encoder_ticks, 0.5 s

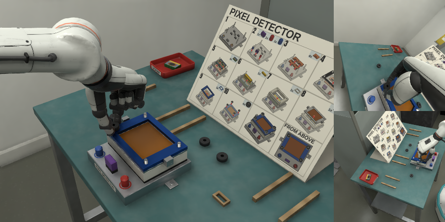R joints 11 -20 127 14 51 -60, 490 11 95, -1 1 -100, 93 36 0, 9, tips 21 45 176, 22 88 178, 10 64 89, -14 61 80, -32 59 72. Torso joints 355. Base. Camera 68 -517 611, 61 52 -59, 64 -77 -2
2169,1821,3495,2208,2629,1365,9,21,45,176,22,88,178,10,64,89,-14,61,80,-32,59,72,355,0,0,2048

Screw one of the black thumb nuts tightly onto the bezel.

2061,1772,3533,1911,2532,1939,0,24,64,171,25,69,172,9,64,90,-15,61,79,-31,59,72,355,0,0,2048
